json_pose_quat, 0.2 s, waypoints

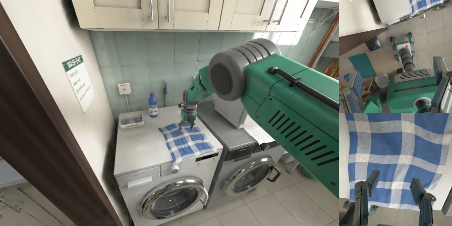R 671 -214 931, 12 1 -99, 8 -100 0, 60. L 395 75 1469, 0 0 -100, 0 -100 0, 116. Base. Head -10 32. Camera 133 -16 1392, 83 -15 -53, -18 -98 0
{"right": {"position": [0.671, -0.214, 0.931], "rotation": [0.002, -0.997, -0.039, -0.062], "gripper": 0.060}, "left": {"position": [0.395, 0.075, 1.469], "rotation": [0.000, -1.000, 0.000, 0.001], "gripper": 0.116}, "base": [0.000, 0.000, 0.000], "head": [-0.178, 0.554]}

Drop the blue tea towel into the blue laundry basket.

{"right": {"position": [0.678, -0.209, 0.919], "rotation": [0.001, -0.997, -0.039, -0.069]}, "left": {"position": [0.394, 0.075, 1.469]}}
